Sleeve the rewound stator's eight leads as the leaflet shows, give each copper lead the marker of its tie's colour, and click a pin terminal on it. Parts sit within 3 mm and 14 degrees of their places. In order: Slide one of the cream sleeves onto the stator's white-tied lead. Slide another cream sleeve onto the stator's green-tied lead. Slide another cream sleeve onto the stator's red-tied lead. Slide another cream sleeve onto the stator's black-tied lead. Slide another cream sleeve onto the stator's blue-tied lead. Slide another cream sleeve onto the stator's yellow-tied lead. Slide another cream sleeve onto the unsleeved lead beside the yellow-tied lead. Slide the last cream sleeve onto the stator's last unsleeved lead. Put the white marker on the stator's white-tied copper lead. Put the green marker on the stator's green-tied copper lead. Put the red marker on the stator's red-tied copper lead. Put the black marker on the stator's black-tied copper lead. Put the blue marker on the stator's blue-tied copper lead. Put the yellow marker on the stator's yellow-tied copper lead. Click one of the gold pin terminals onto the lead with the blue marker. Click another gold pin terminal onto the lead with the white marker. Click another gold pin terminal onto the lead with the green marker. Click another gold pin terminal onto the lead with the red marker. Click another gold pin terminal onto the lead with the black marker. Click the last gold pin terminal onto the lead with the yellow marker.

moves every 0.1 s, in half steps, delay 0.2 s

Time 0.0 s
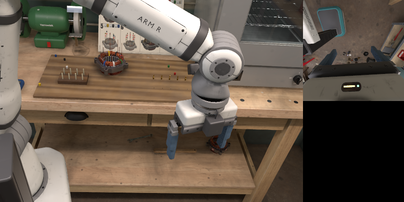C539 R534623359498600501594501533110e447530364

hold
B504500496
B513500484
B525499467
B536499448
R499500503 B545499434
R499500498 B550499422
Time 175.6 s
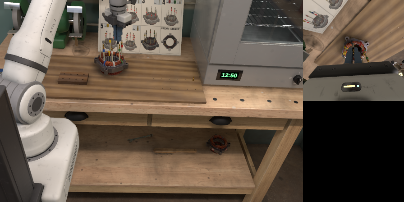C539 R475658546500600503582502443005e446556468

R501500497
R501498497
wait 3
R502500499
hold
hold
R501500497499500498515
R501500497499500498510
hold
R500500500
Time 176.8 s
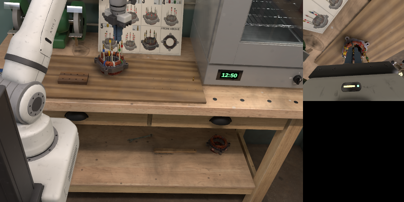C539 R475658546500600503582501443008e446556468

R498496501
R500486500
R502472499
R508452497500502500500
R519440497500504500500
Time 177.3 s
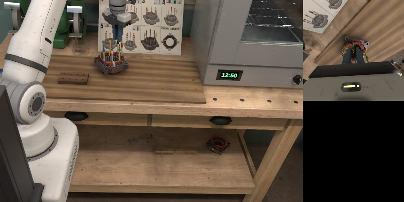C539 R475657546500600502582501443015e446556468

R546444490502510499500
R572464483505516497500
R595488478505520497500
R603504475507522496500
R607518475506524494500
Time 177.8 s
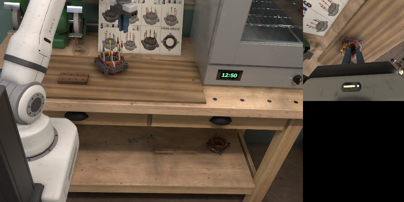C539 R486645543502600505577501436015e450552462

R605524476506522494500
R604532477503522493500
R603536475503522493500
R601538476505522492500
R600540474506522494500
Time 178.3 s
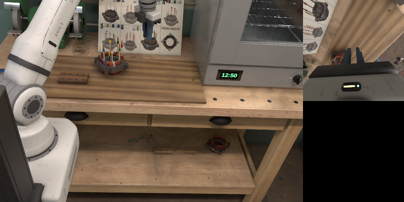C539 R512651537507599507563501422015e462557461

R600544474504522495500
R598546475503520493500
R596548477503520493500
R595550475503520493500
R594554476503520493500
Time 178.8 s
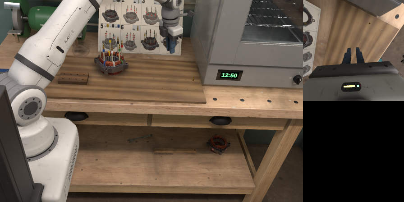C539 R535661531513599509549501413015e473565462

R589558479502520492500
R575556481503516493500
R557552485501512494500
R532542491
R512530497501504497500
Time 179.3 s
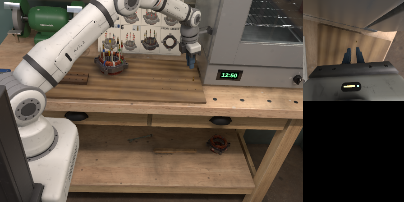C539 R558675525520598508533501406015e485578462

R503516501
hold
R500502500
hold
hold
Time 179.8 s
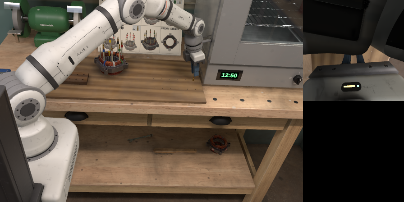C539 R562682524522597508530501405015e488583463

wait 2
R500502500
R500508500
R499516498
R499526498
R500530500
R500528500
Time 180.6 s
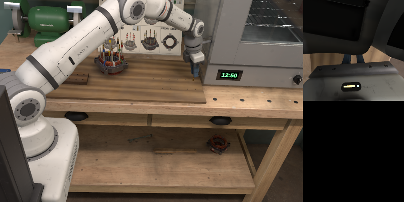C539 R562684524522597508530501405015e489585464

R498520501500500500485
R497512499
R500504500
hold
hold
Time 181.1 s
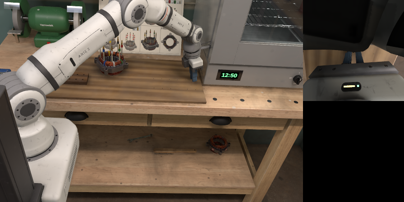C539 R562689524521597508530501405007e490587465

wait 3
R500496500
R500486500
R494472502
R473454506
R450442511
